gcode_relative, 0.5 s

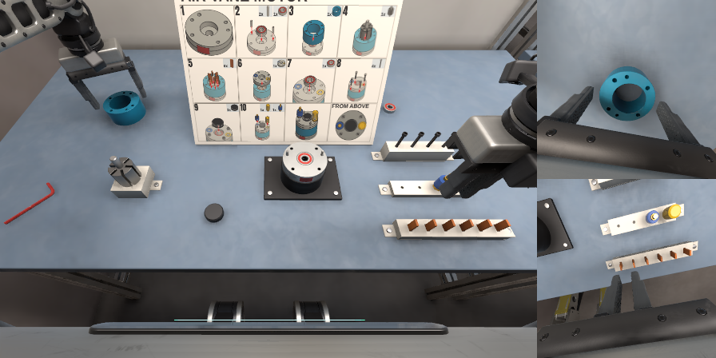R 286 -276 136, 0 -1 -100, 0 -100 1, 17. L 595 366 52, 0 0 -100, -39 92 0, 100. Base. Head 0 57. Camera 110 0 437, 54 0 -84, 0 -100 0

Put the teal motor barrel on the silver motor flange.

T2 G91 G1 X-0.7 Y0.9 Z-21.0 A0.0 B0.0 C0.0 S100.0
